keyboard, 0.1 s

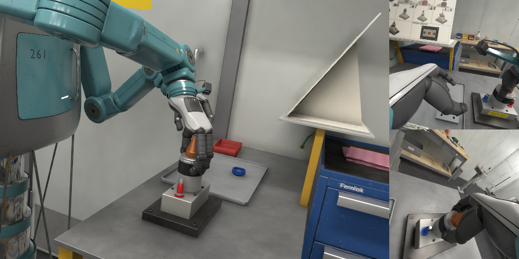R 27 231 665, 0 100 0, 44 -1 -90, 44, tips 16 16 124, 24 74 125, 5 74 125. L 25 196 837, 8 69 -72, -99 0 -11, 35, tips 15 -12 124, 15 -81 125, 6 -43 74. Base. Camera 347, 3 23 97, 99 -14 0

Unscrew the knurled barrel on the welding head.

R> q11 x14
